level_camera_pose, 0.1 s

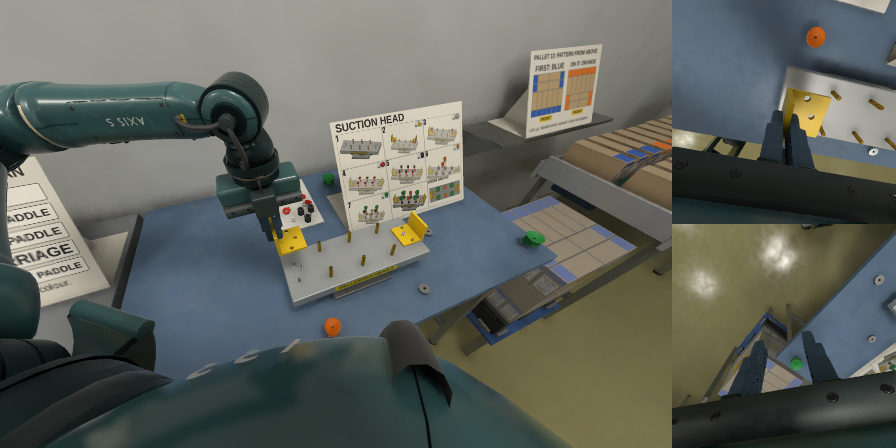R 461 187 169, 0 100 0, -97 0 26, 40. L -112 300 269, 0 100 0, 93 0 38, 5. Base. Head 15 46. Camera 1339, 0 72 69, 100 0 0
R615547292500600500403500526040 L472575317500600500593500538005 B500500500 E500500

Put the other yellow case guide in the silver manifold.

L473583314500600500593500538000
